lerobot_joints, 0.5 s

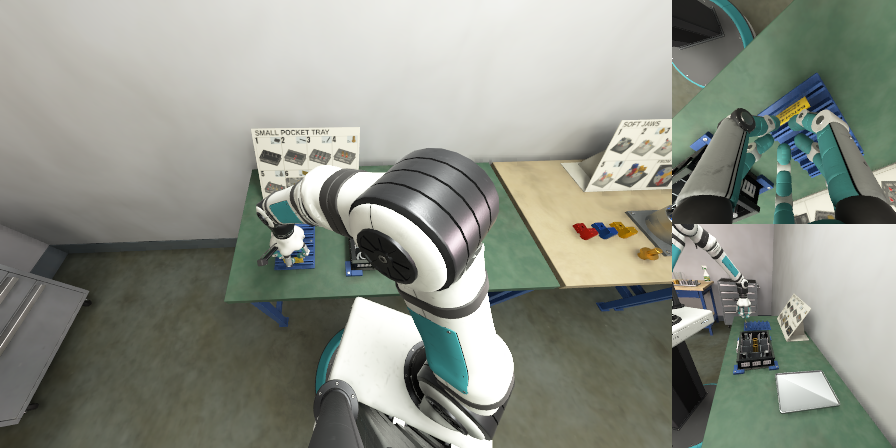R joints -67 27 110 -1 43 45, 252 461 108, 0 -1 -100, 92 38 0, 27, tips 0 -21 146, 21 -6 146, 13 18 146, -13 18 147, -21 -7 146. Torso joints 717. Base. Camera 5 215 799, 50 19 -85, 35 -94 0
{"j1.pos": -67.5, "j2.pos": 27.0, "j3.pos": 110.2, "j4.pos": -0.6, "j5.pos": 43.1, "j6.pos": 45.4, "grip.pos": 17, "thumb_x.pos": 0.0, "thumb_y.pos": -21.5, "thumb_z.pos": 146.1, "index_x.pos": 21.1, "index_y.pos": -6.2, "index_z.pos": 146.3, "middle_x.pos": 12.8, "middle_y.pos": 17.5, "middle_z.pos": 146.3, "ring_x.pos": -12.8, "ring_y.pos": 17.6, "ring_z.pos": 146.9, "little_x.pos": -20.5, "little_y.pos": -6.5, "little_z.pos": 146.4, "t1.pos": 717.4, "forward.pos": 0.0, "left.pos": 0.0, "turn_left.pos": 0.0}

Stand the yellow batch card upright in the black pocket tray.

{"j1.pos": -68.1, "j2.pos": 30.1, "j3.pos": 109.3, "j4.pos": 0.0, "j5.pos": 40.6, "j6.pos": 44.5, "grip.pos": 17, "thumb_x.pos": 0.0, "thumb_y.pos": -21.6, "thumb_z.pos": 146.1, "index_x.pos": 20.5, "index_y.pos": -6.9, "index_z.pos": 145.9, "middle_x.pos": 12.9, "middle_y.pos": 17.8, "middle_z.pos": 146.4, "ring_x.pos": -12.8, "ring_y.pos": 17.4, "ring_z.pos": 147.0, "little_x.pos": -19.8, "little_y.pos": -6.0, "little_z.pos": 146.4, "t1.pos": 717.5, "forward.pos": 0.0, "left.pos": -0.1, "turn_left.pos": 0.0}
